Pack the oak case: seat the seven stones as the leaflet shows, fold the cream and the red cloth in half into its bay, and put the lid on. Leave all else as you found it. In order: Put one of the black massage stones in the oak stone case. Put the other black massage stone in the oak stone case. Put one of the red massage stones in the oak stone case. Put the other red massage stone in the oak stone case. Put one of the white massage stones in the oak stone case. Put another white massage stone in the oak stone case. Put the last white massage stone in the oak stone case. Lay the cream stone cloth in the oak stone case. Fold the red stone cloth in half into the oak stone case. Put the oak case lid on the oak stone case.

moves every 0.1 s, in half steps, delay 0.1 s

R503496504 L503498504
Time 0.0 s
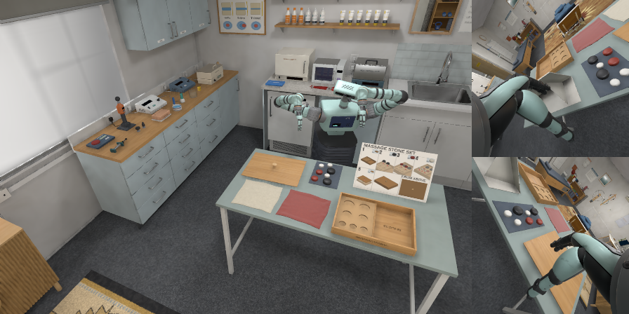C534 R602762724500600500492500400081t513490603i518589604m503590605e576749809 L697740685500600500508500600081t513510603i518411604m503410605e773710714

R503492504e505486504 L503492504
R503482504e516458518 L502480505e500478513
R502468505497500501500e520432527 L503468508497500501500e501458522
R503456508e520416529 L505456509e502448525
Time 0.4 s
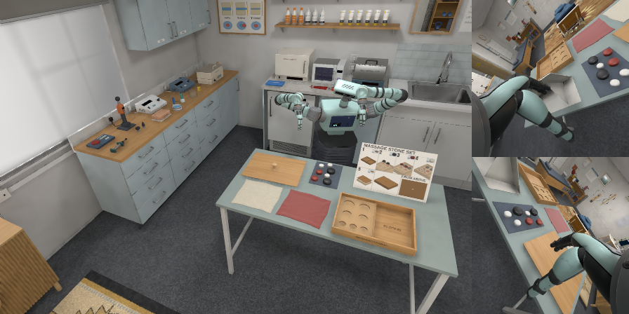C534 R603760724500600500492500400081t513490603i518589604m503590605e577745811 L697737685500600500508500600081t513510603i518411604m503410605e773708716

R503450508e517410521 L503450508e500444524
R503444504e514410513 L503444504e496446522
R502450501e509422509 L503450499e496450518
R501458498e504432506 L503460499e498456514
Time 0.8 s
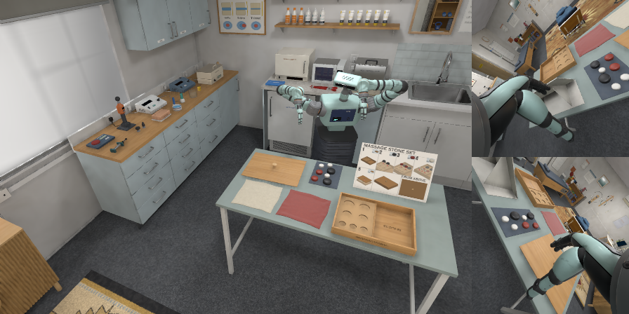C534 R603749726500600499492499400081t513490603i518589604m503590605e582726817 L697726687500600499508501600081t513510603i518411604m503410605e773696722

R502458501e502438505 L502460501e498456514
R503456504e500440504 L502456501e498456514
R503458504e499440502 L503460504e497458512
R504458502e500440500 L503460504e498458510
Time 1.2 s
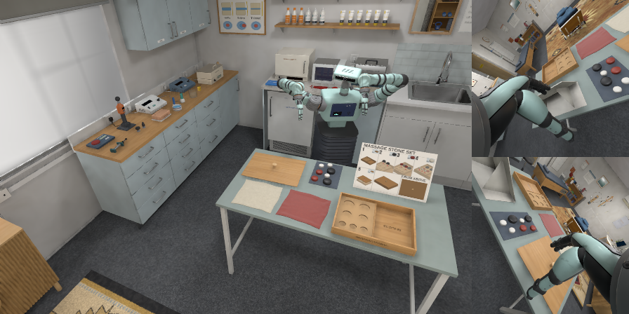C534 R603740725500600499492499400081t513490603i518589604m503590605e582712819 L697717687500600499508501600081t513510603i518411604m503410605e772685726

R502458501e500442500 L503458499e498458510
R502458501e498444499 L503458499e498458510
R503458499e498444499 L502460501e498458510
R502456501e499444497 L504458502e498458510
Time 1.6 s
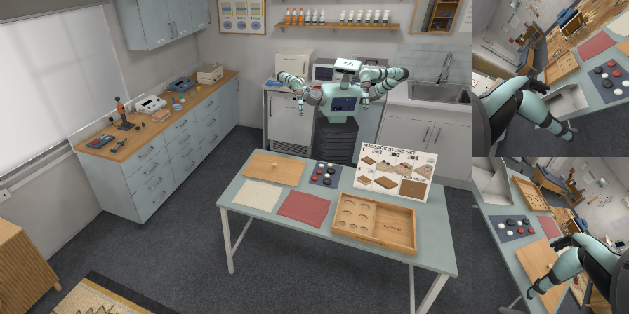C534 R603731725500600499492499400081t513490603i518589604m503590605e582699819 L697709686500600499508501600081t513510603i518411604m503410605e772676728

R502456501e499446497 L504458500e496460509
R504460502e499448497 L503460499e496460509
R502460501500500500500e499448497 L503462499e495462506
R503460499e502446496 L503462499e497462507
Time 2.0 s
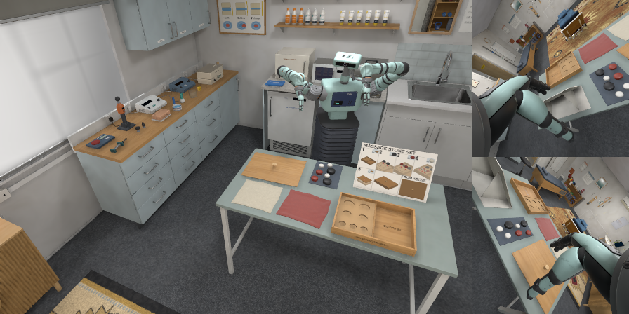C534 R603723725500600499492499400081t513490603i518589604m503590605e582687819 L697700686500600499508501600081t513510603i518411604m503410605e771666731

R503468499e502448496 L502468501500500500500e497464505
R502478501500500500500e504454497 L503480499e497472501
R502488501e505472498 L503492499502500501500
Re505490498
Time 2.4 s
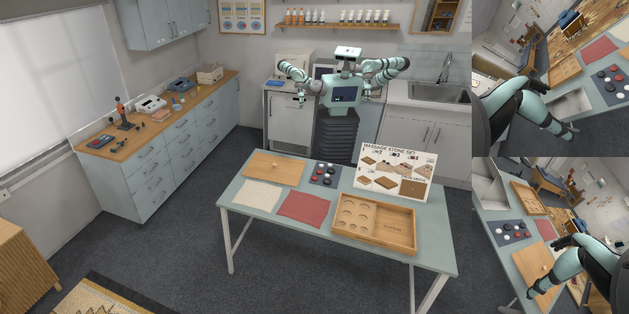C534 R602717725500600500492500400081t513490603i518589604m503590605e583675819 L697695685500600499508501600081t513510603i518411604m503410605e771659732

hold
hold
R503496504
hold
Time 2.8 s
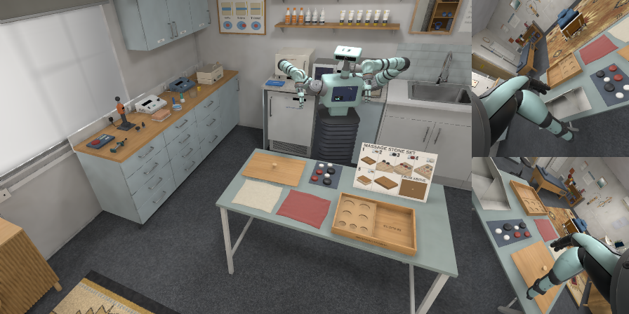C534 R602718724500600500492500400081t513490603i518589604m503590605e584674819 L697695685500600500508500600081t513510603i518411604m503410605e771659732

B500498500
B499494501
B497489502
B496485504
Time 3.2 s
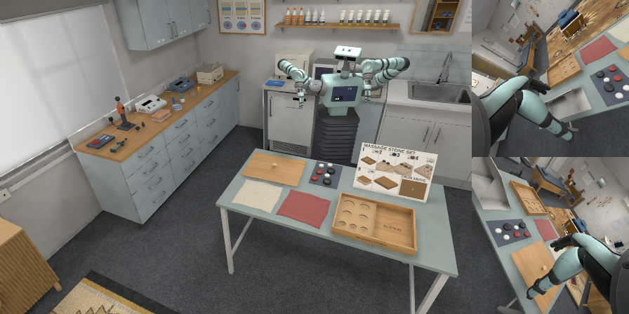C534 R602717724500600500492500400081t513490603i518589604m503590605e582674819 L697695685500600500508500600081t513510603i518411604m503410605e770659732

B496480505
B495476505
B493472506
R499496502 B492467507
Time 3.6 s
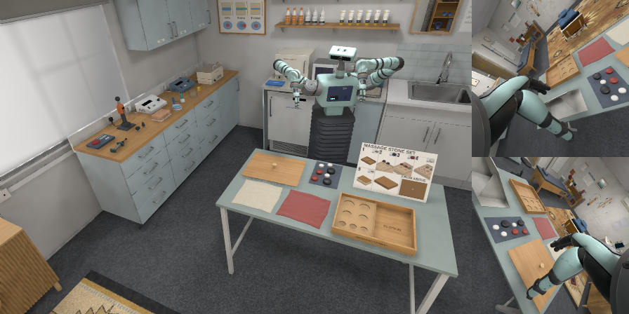C534 R595717726500600500494500400081t513490603i518589604m503590605e574674820 L690695688500600500506500600081t513510603i518411604m503410605e762659736

B492463507
B491459508
B490455510
B489451510
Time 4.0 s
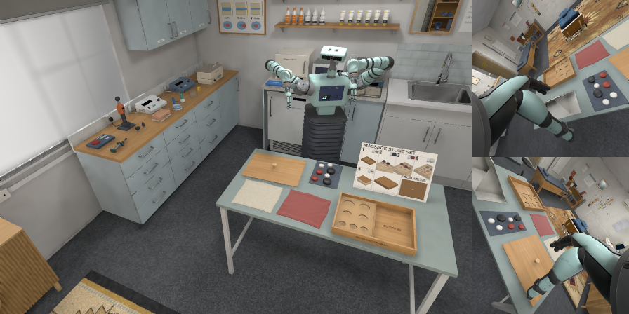C534 R581717728500600500496500400081t513490603i518589604m503590605e558674822 L677695693500600500504500600081t513510603i518411604m503410605e748659742

B489448511
B488445512
B487442512
B487439512
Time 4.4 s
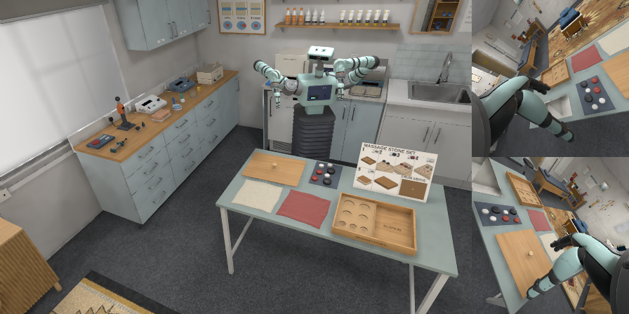C534 R561717731500600500499500400081t513490603i518589604m503590605e535674824 L658695698500600500501500600081t513510603i518411604m503410605e728659750

B486437513
B486435514
B486433514
B485431514
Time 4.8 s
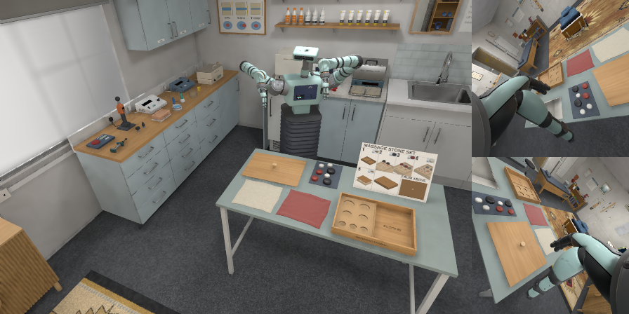C534 R534717733500600500504500400081t513490603i518589604m503590605e507674825 L632695706500600500496500600081t513510603i518411604m503410605e703659759

B484430515
B484429515
B485428515
B485427515
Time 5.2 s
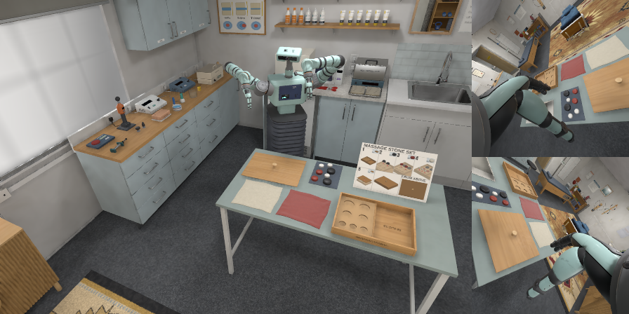C534 R506717735500600500508500400081t513490603i518589604m503590605e476674825 L606695712500600500492500600081t513510603i518411604m503410605e675659768

B484427515
B484428515
B485428515
B485429515
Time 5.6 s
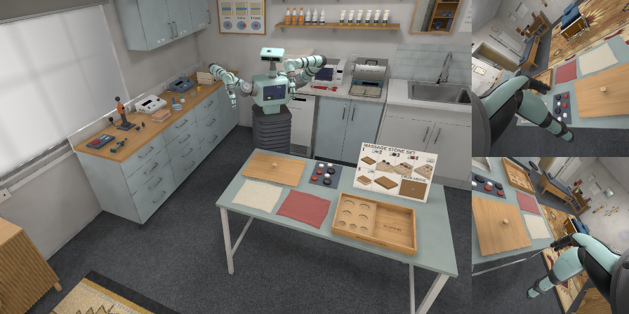C534 R478717735500600500513500401081t513490603i518589604m503590605e444674823 L579695716500600500487500599081t513510603i518411604m503410605e645659776

B485430515
B485431515
B485433514
B486434514
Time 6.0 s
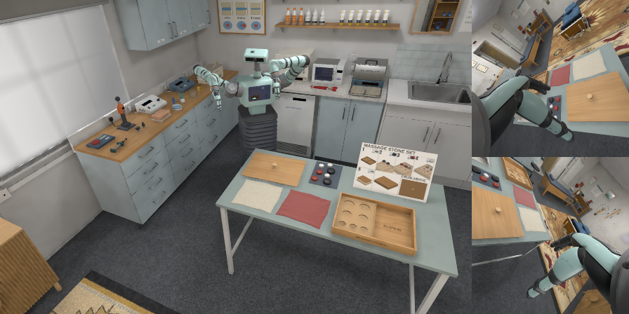C534 R451717733500600500517500402081t513490603i518589604m503590605e413674820 L553695719500600500482500598081t513510603i518411604m503410605e616659782

B486436513
B486440512
B487442512
B488445512
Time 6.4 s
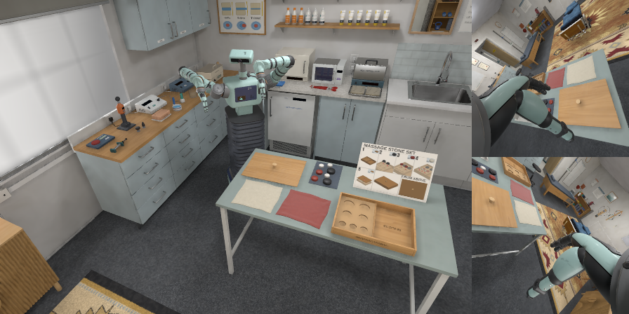C534 R426717731500600500521500402081t513490603i518589604m503590605e385674817 L529695721500600500479500598081t513510603i518411604m503410605e589659787

B489448511
B490451510
B490455510
B491459509
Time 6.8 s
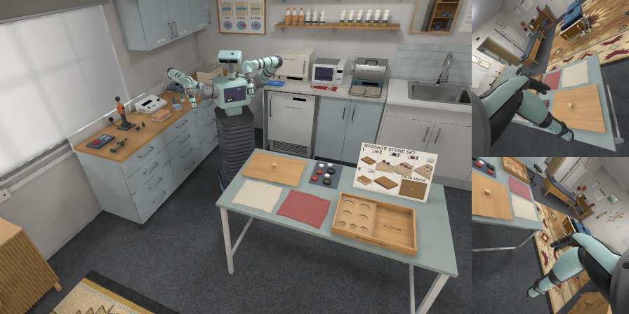C534 R407717729500600500525500403081t513490603i518589604m503590605e361674813 L509695722500600500475500597081t513510603i518411604m503410605e567659790

B492463508
B492467507
B493471506
B495475505
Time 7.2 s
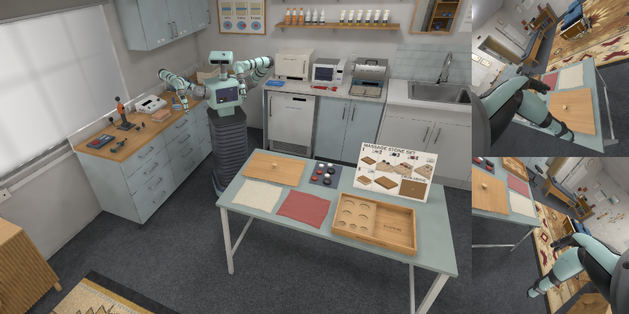C534 R393717727500600500527500404081t513490603i518589604m503590605e345674809 L496695723500600500473500596081t513510603i518411604m503410605e551659792

B496480504
B496484503
B497489502
B499494502
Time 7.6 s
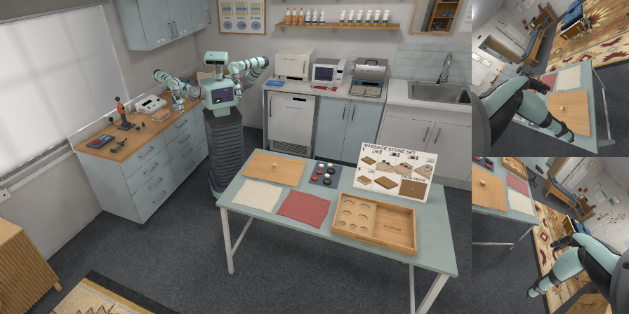C534 R386718725500600500528500404081t513490603i518589604m503590605e336674807 L489695722500600500472500596081t513510603i518411604m503410605e542659792

hold
B502498500
B504495500
B507492501
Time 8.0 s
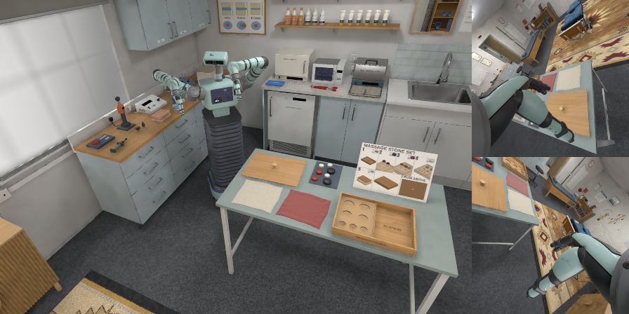C534 R386717725500600500528500404081t513490603i518589604m503590605e334674806 L489695722500600500472500596081t513510603i518411604m503410605e540659792

B511490501
B514487501
B516484501
B519481502
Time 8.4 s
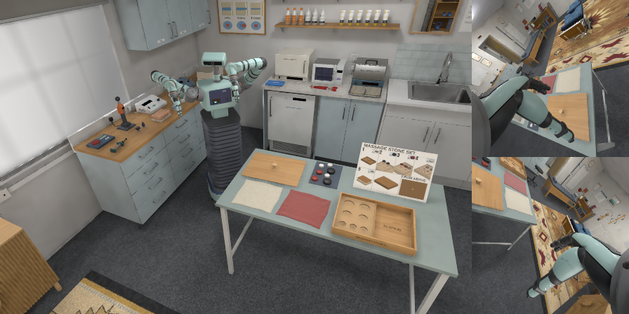C534 R382717718500600500529500404081t513490603i518589604m503590605e331674800 L485695716500600500471500596081t513510603i518411604m503410605e537659786

B522479502
B525476502
B527474503
B530471503
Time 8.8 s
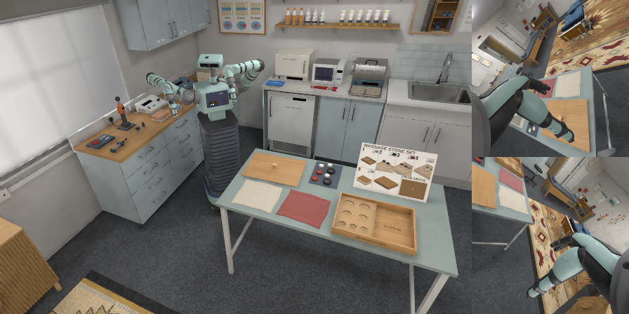C534 R377717706500600500529500404081t513490603i518589604m503590605e325674788 L479695704500600500471500596081t513510603i518411604m503410605e531659775

B533469503
B535467503
B536464503
B539462504
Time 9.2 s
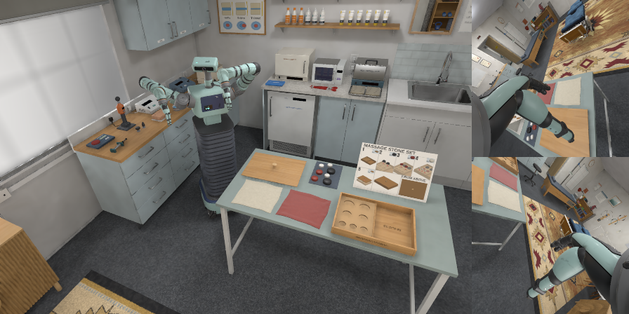C534 R368717687500600500530500405081t513490603i518589604m503590605e317674770 L471695686500600500470500595081t513510603i518411604m503410605e523659759

B541460504
B543458504
B545457504
B546456504
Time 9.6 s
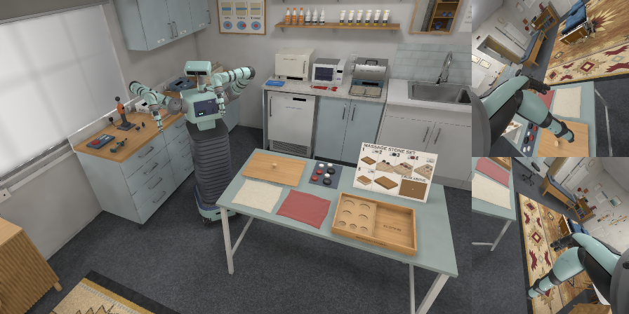C534 R358717663500600500531500405081t513490603i518589604m503590605e306674746 L461695664500600500469500595081t513510603i518411604m503410605e512659737

B547454505
B549452505
B550451505
B551451505
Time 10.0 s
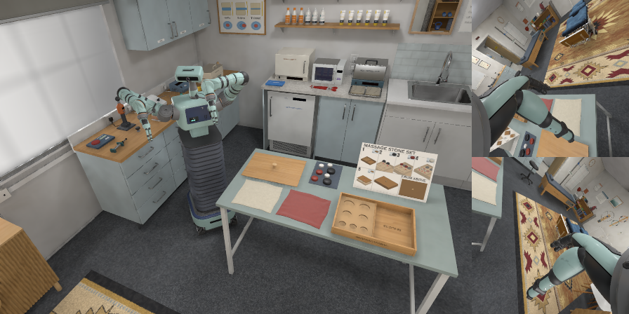C534 R347717636500600500533500405081t513490603i518589604m503590605e293674718 L450695638500600500467500595081t513510603i518411604m503410605e500659713

B552450505
B553449505
B553448505
B554448505
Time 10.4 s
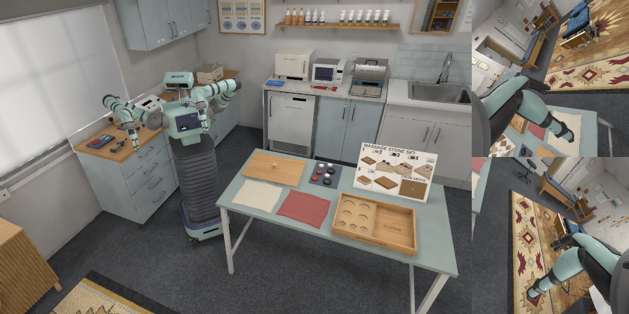C534 R335717605500600500534500406081t513490603i518589604m503590605e281674688 L438695609500600500466500594081t513510603i518411604m503410605e487659685

B554448505
B554448505
B554448505
B554448505
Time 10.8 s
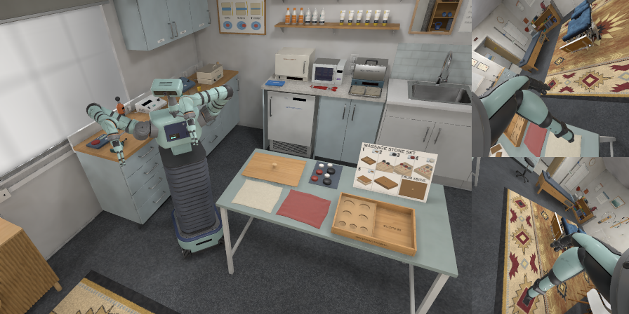C534 R323717574500600500535500406081t513490603i518589604m503590605e268674656 L426695580500600500464500593081t513510603i518411604m503410605e474659657

B553448505
B552449505
B552450505
B551451505
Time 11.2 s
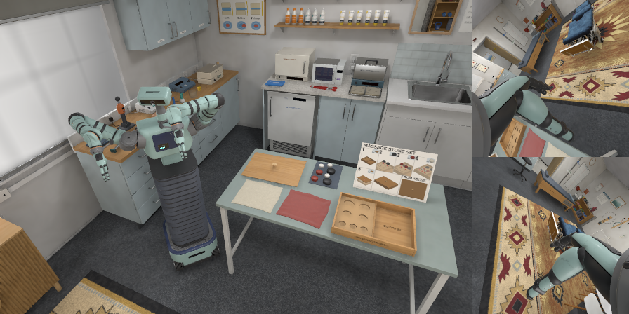C534 R314717547500600500537500407081t513490603i518589604m503590605e255674624 L416695554500600500463500593081t513510603i518411604m503410605e462659628

B550452504
B548453504
B547454505
B546456505
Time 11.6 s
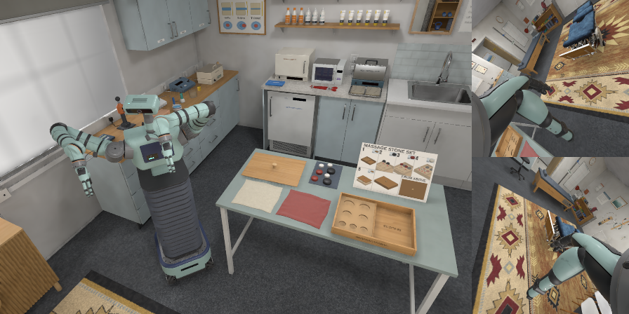C534 R304717518500600500538500407081t513490603i518589604m503590605e244674594 L406695526500600500462500592081t513510603i518411604m503410605e450659601

B544457504
B542459504
B540461504
B538463503
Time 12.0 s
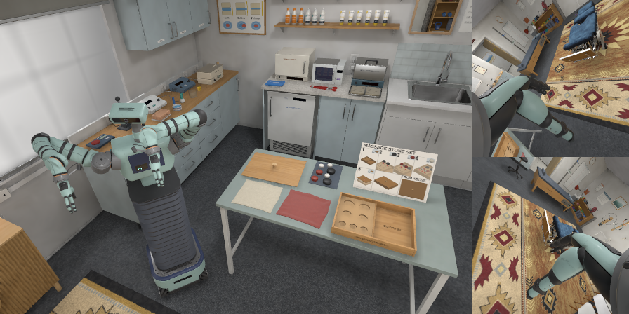C534 R294717489500600500539500408081t513490603i518589604m503590605e234674567 L396695499500600500460500592081t513510603i518411604m503410605e441659577

B536465503
B534467503
B533468503
B530471503
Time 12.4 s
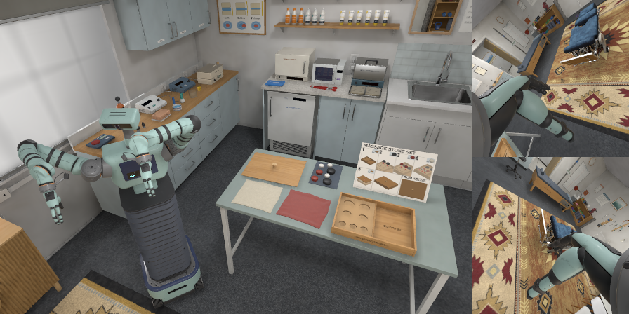C534 R289716474500600499540499408081t513490603i518589604m503590605e227674545 L392694485499600499460500592081t513510603i518411604m503410605e433659557

B526474502
B524477502
B521480502
B517483502
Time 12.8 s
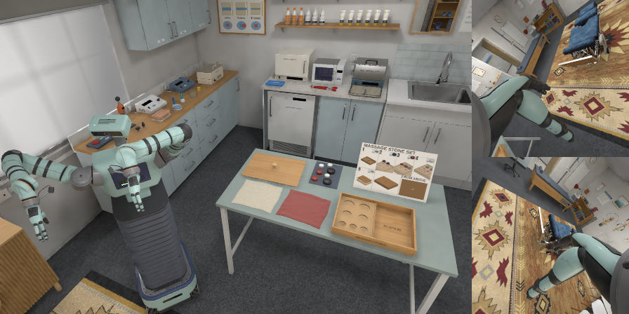C534 R282718452500600500541500409081t513490603i518589604m503590605e221675526 L384695463500600501459499591081t513510603i518411604m503410605e425659539

B515486502
B512489501
B509491501
B507493501
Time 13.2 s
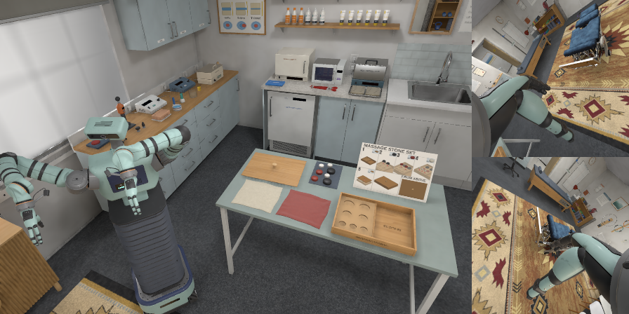C534 R281716446500600499541499409081t513490603i518589604m503590605e218675517 L383694458500600500459500591081t513510603i518411604m503410605e423659531

B504496500
hold
hold
hold
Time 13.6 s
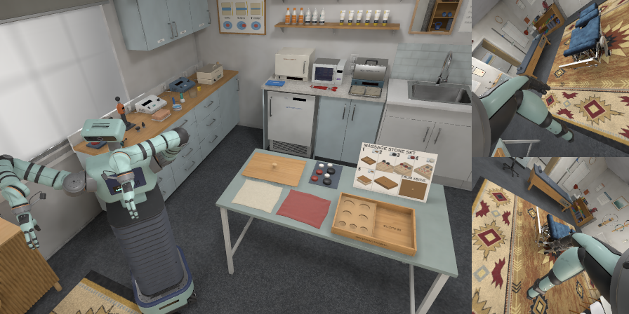C534 R280717444500600500541500409081t513490603i518589604m503590605e217675515 L382695455500600500459500591081t513510603i518411604m503410605e422659529

hold
hold
hold
hold
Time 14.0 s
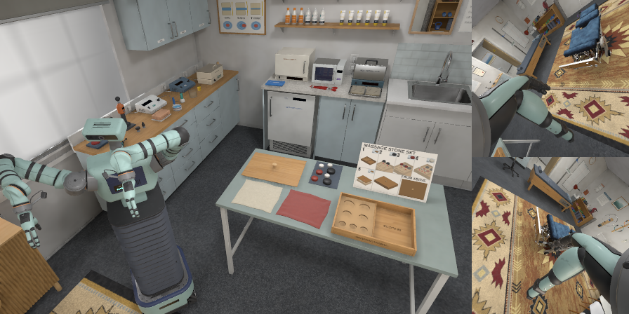C534 R280717444500600500541500409081t513490603i518589604m503590605e217675514 L382695456500600500459500591081t513510603i518411604m503410605e421659528

hold
hold
R499502497 L499500497
B504501503
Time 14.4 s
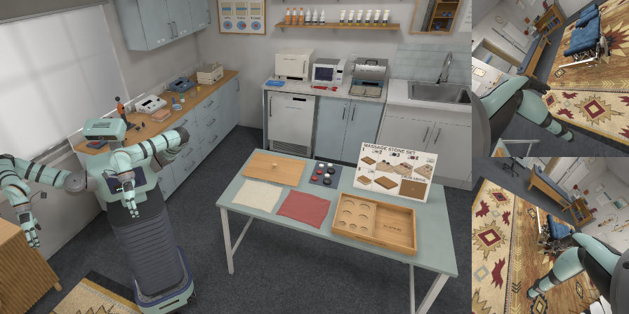C534 R280717444500600499541499409081t513490603i518589604m503590605e217675514 L382695456500600500459500591081t513510603i518411604m503410605e421659529

B509503506
B514504510
B519506514
B524507517
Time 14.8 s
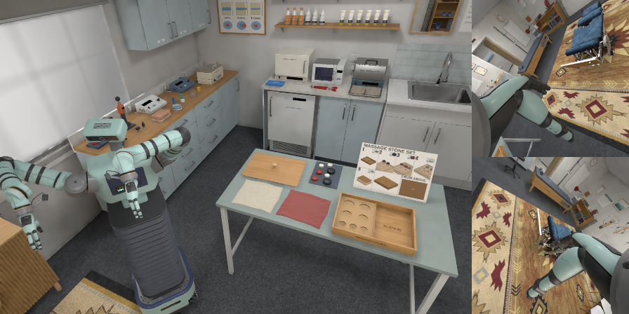C534 R285717440500600499543499410081t513490603i518589604m503590605e220675509 L387695454500600500456500590081t513510603i518411604m503410605e424660527

B529509520
B534511524
B538512528
B542513531
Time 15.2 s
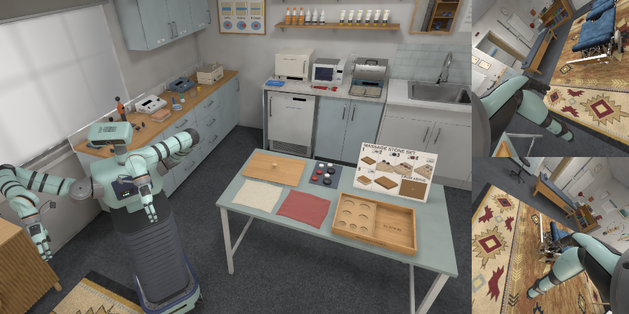C534 R303717426500600499549499413081t513490603i518589604m503590605e232675493 L404695448500600500451500587081t513510603i518411604m503410605e435660524

B546515533
B551516537
B555517540
B557518541
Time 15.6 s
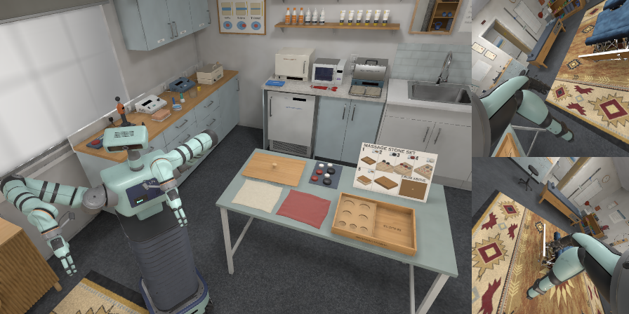C534 R336716408499600499558500419081t513490603i518589604m503590605e253675471 L433695440499600500441500581081t513510603i518411604m503410605e451659519

B559519542
B561521545
R495502502 B563522546
R503502504 B566523547
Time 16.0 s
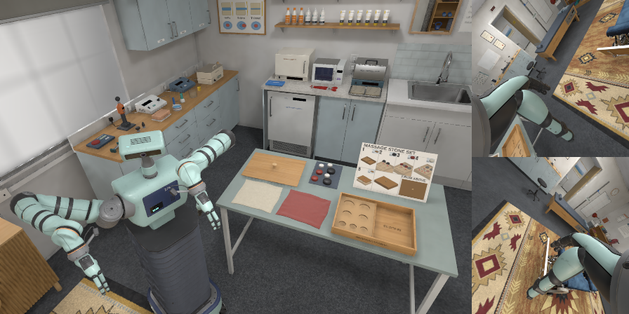C534 R372717389501600500569499427081t513490603i518589604m503590605e284675443 L464694434500600500431500573081t513510603i518411604m503410605e473658515

B568524549
B568524550
B569523550
B570523550
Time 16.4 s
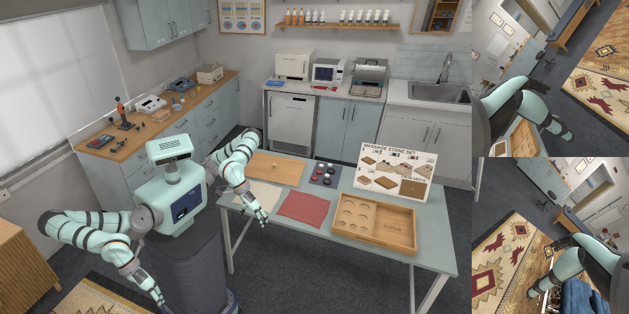C534 R421717376500600500579500438081t513490603i518589604m503590605e324675416 L506695434499600500421500561081t513510603i518411604m503410605e500658516

B570524550
B569524550
B569523550
B568523549
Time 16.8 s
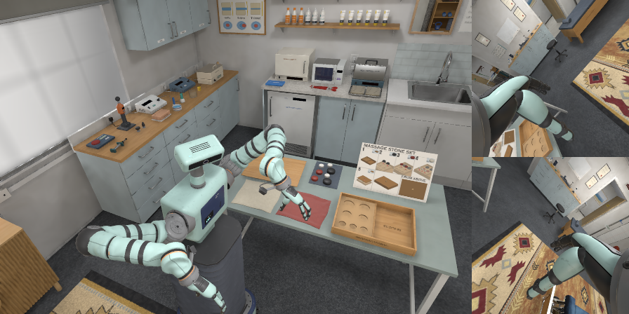C534 R470717370500600500587500451081t513490603i518589604m503590605e369675394 L545695440500600500413500549081t513510603i518411604m503410605e528658520

B566523548
B564521546
B562520545
R488500501500500500500 B559520543
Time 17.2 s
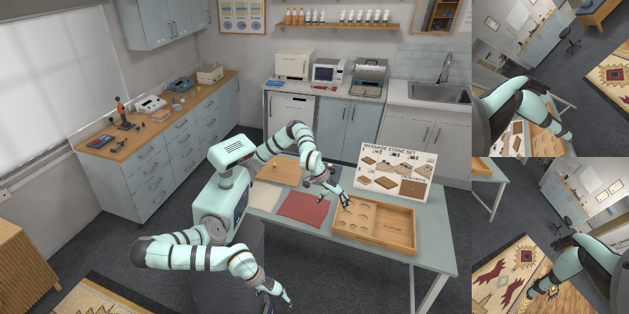C534 R518717370500600500593500464081t513490603i518589604m503590605e414675380 L582695450500600500406500535081t513510603i518411604m503410605e553658527

B556519541
R490500502 B553518539
B550517536
B546515533
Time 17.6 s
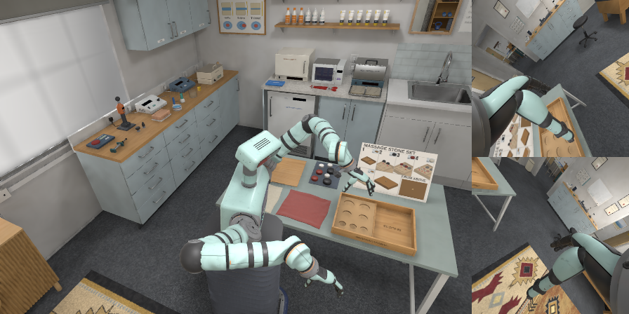C534 R557717377500600500597500476081t513490603i518589604m503590605e454675374 L611695465500600500403500524081t513510603i518411604m503410605e574658537

B542512530
B538511527
B534511525
R469494505 B528510521
